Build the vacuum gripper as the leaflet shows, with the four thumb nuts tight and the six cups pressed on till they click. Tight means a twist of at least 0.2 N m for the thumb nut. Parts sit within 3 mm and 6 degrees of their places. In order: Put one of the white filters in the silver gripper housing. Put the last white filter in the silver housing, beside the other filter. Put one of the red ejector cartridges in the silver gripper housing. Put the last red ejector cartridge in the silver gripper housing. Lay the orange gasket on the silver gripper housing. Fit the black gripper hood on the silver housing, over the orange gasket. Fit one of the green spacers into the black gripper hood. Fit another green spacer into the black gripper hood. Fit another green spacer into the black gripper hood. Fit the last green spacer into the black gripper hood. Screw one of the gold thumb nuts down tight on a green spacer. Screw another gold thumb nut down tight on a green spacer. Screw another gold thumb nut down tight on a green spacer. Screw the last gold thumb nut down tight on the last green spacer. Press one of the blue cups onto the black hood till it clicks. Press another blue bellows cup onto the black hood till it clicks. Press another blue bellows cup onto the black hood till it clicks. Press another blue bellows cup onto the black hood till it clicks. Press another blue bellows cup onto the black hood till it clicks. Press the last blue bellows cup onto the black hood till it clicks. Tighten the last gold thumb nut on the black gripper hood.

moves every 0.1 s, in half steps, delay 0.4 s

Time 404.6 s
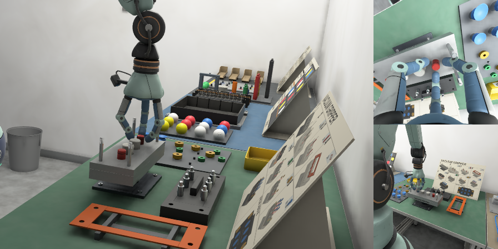C514 R479572513501600500589499546033t500475647i521512647m479512647e424442511

R492476394500532500500m491505499
R493486393500530500500
R491498391499530502500
R493508390499532502500
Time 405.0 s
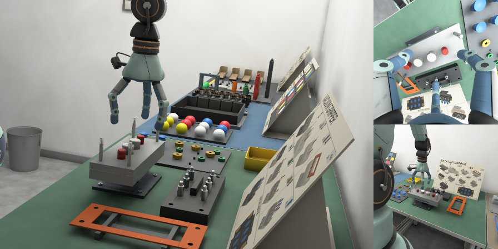C514 R478560503501600500593500537107t500437647i553531648m447530648e416437507

R494518391499532502500
R493530396497530500500
R492544400497528500500
R493562411497526500500
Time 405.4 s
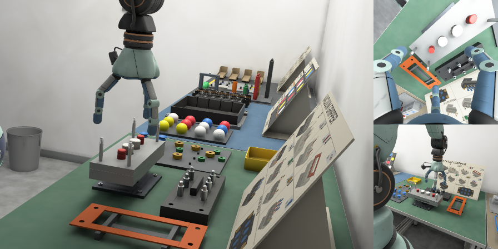C514 R476556482501600501598499517125t500430647i561535647m439535647e414436500

R495572427497522500500
R497576449498514499500
R498572469498508499500
R499560486
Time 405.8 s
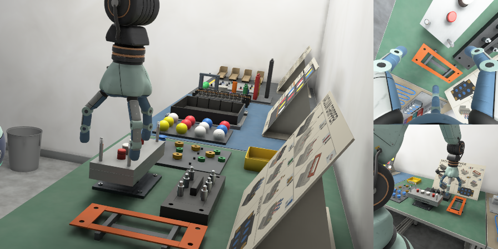C514 R474563456500600501600500491125t500429647i561535647m438535647e420442489

R501548496
R500536500500502500500
R499524502
R500516500
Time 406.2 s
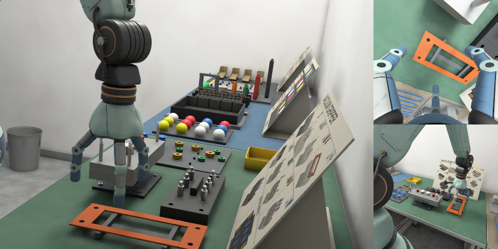C514 R473579443500600500598500479125t500429647i561535647m438535647e428451478

R500510500
hold
hold
hold
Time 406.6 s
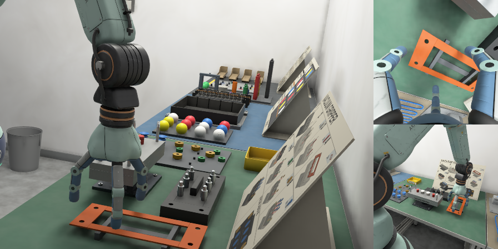C514 R473587443500600500598500478125t500429647i561535647m438535647e432456476

R500508500
R500518500
R500522500
R500520500t500505500i495497500m504498500
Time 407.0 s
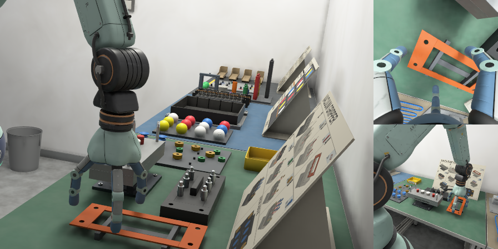C514 R473588443500600500598500478125t500429647i561535647m438535647e432457475

R499516502
R500512500m504498500
R500506500t500502500i495497500m504497500
Ri495497500m504497500
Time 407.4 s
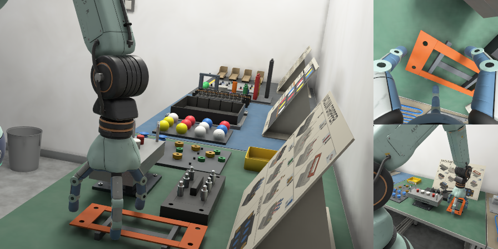C514 R473591443500600500598500478125t500429647i561535647m438535647e434458474

Rt500502499i495497500m505497500
Rt500503499i499500500m501500500
Rt500503500
Rt500500501i496498501m504499501
Rt500500501i495497501m505497501
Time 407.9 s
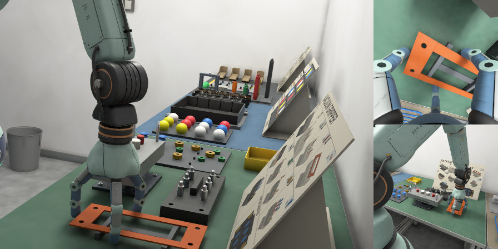C514 R473594443500600500598500478112t500435647i554531646m444532646e435460474

hold
Rt500502500m504498500
Ri496499500
R500496500
R500490500
